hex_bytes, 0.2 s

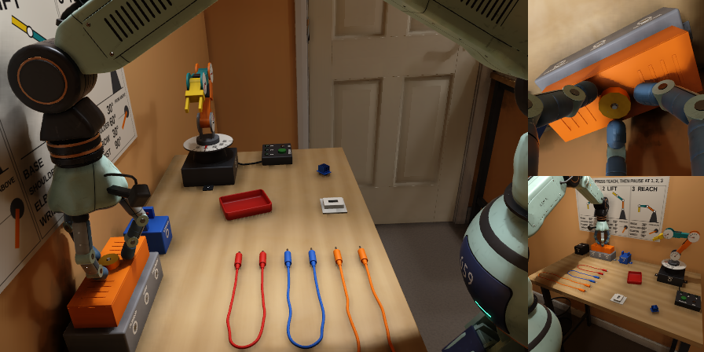R -237 330 454, 0 100 0, -84 0 -54, 35, tips 0 -26 146, 21 13 146, -22 13 146. Base. Camera 433, -3 43 90, 100 6 0

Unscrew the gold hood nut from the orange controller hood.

800800800800800800BC68008008008147FD8077F2802805800800800
